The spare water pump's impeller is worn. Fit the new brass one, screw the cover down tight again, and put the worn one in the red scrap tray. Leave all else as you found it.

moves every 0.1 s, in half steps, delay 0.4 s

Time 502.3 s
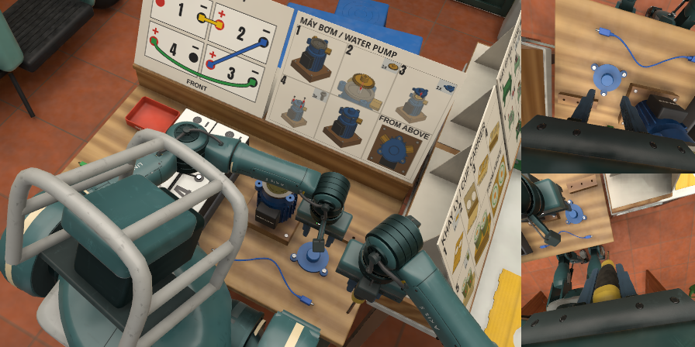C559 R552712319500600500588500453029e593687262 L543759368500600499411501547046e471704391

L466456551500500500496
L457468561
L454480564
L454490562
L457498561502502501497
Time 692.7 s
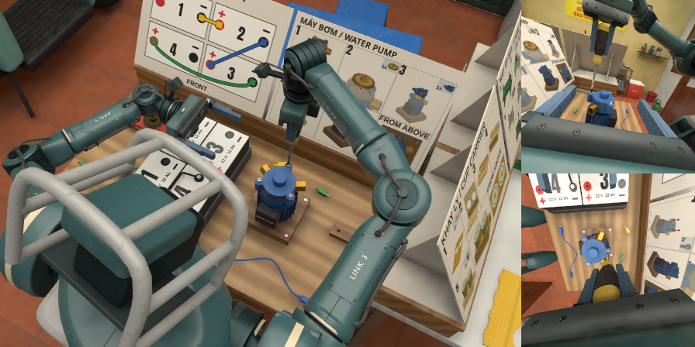C559 R526715408499600501532500595029e561669341 L490730415588500453453499412110e383733394

hold
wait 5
R500500500500480500500
R500500500500444500500
R499498502498418499500
R499498502498408499500
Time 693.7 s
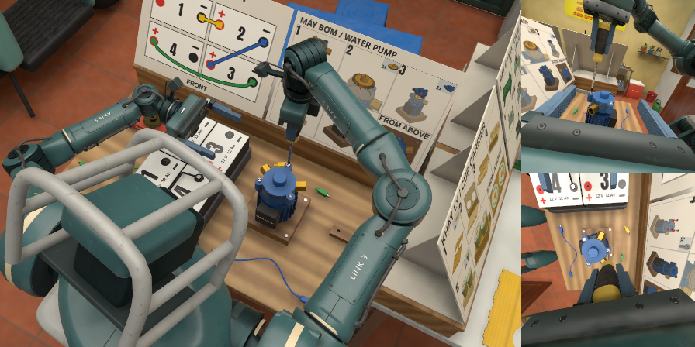C559 R526715408499600501531500595029e561669341 L490730415588500453453499412110e383733394

R500500500500408500500
R500500500500408500500
R500500500500408500500
R500500500500408500500
R501500498500406500500
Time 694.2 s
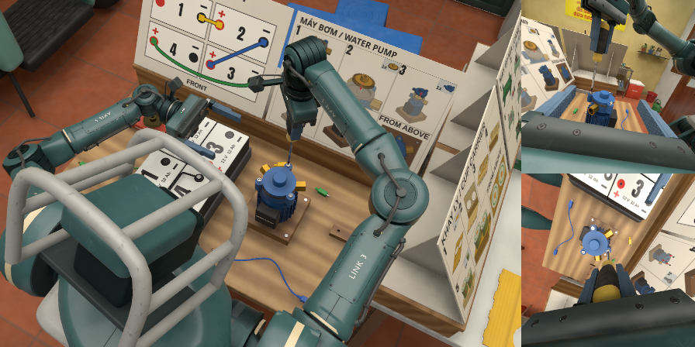C559 R526714408499600499471501596029e561670342 L490730415588500453453499412110e383733394

R501500498500406500500
R500500500500408500500
R500500500500408500500
R500498500500406500500
R500500500500406500500
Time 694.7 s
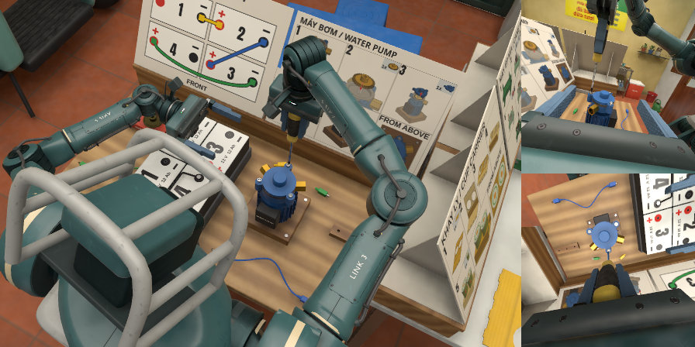C559 R526715408500600498409500541029e561673343 L490730415588500453453499412110e383733394

R500500500500408500500
R500500500500410500500
R501500498500408500500
R502500499500406500500
R502498501500408500500
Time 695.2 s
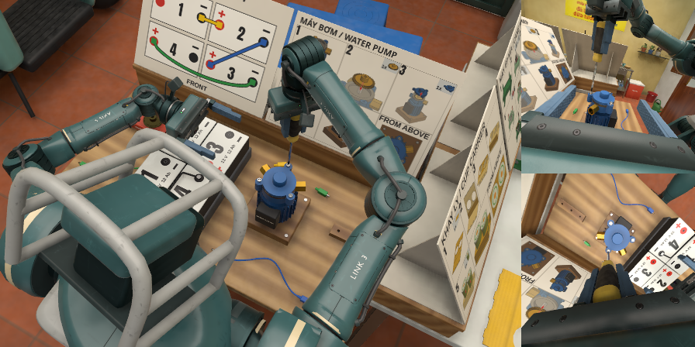C559 R526715408501600499409501459029e561675344 L490730415588500453453499412110e383733394

R500498500500408500500
R498500499500408500500
R500500500500406500500
R499500502498408499500
R499500504498408499500
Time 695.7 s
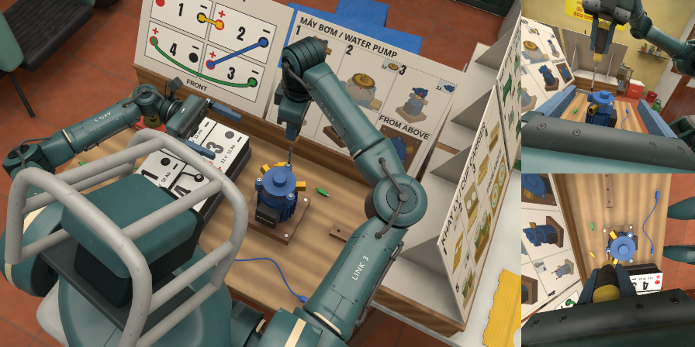C559 R526714408502600500471501404029e562676344 L490730415588500453453499412110e383733394

R499500502500408500500
R500498500500408500500
R501498498500406500500
R500500500500408500500
R500500500500428500500
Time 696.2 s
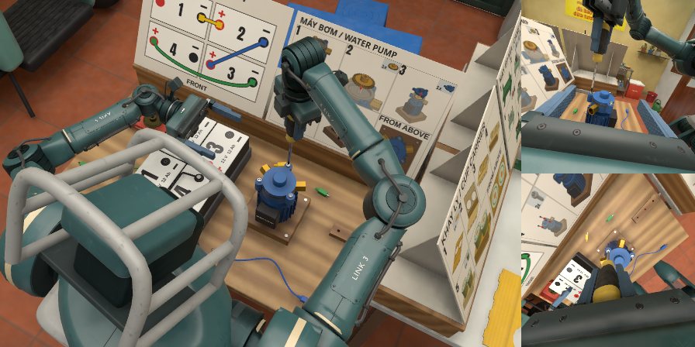C559 R526715408501600501553500415029e562678344 L490730415588500453453499412110e383733394

R500500500500464500500
hold
hold
R500500500500500500500
hold
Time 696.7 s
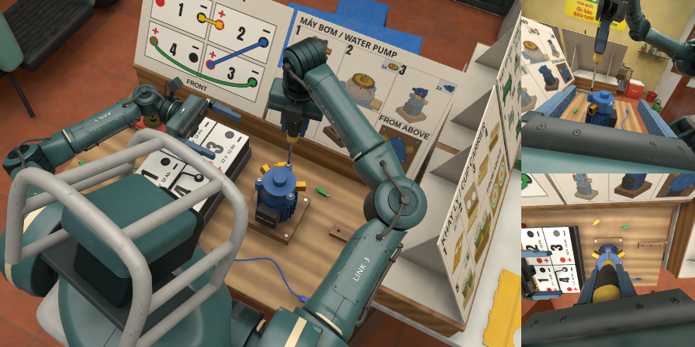C559 R526715408500600502597500474029e562679344 L490730415588500453453499412110e383733394

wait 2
R500502500
R500506500
R500506500
R500506500
R500506500
R500506500
hold
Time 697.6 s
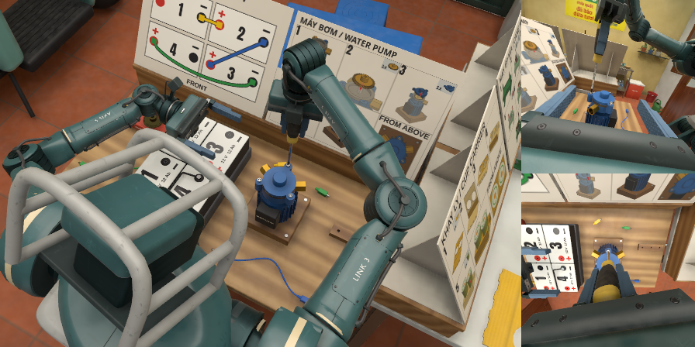C559 R526716408500600502597500475029e562680344 L490730415588500453453499412110e383733394

R500506500
hold
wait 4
R500508500
hold
R500510500500512500500
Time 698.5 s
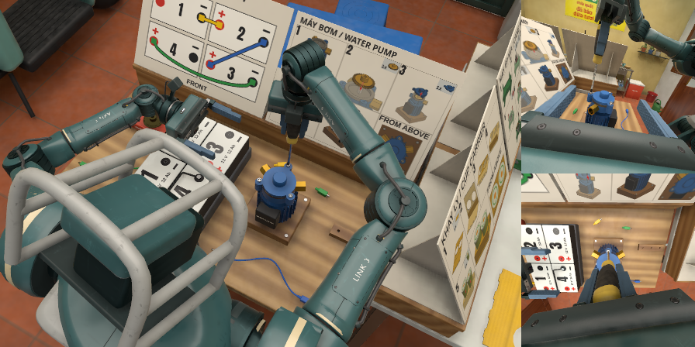C559 R526716408500600502597500475029e563680344 L490730415588500453453499412110e383733394

R500510500500536500500
R500508500500552500500
R499508502498558499500
R499510502498560499500
R500510500500560500500
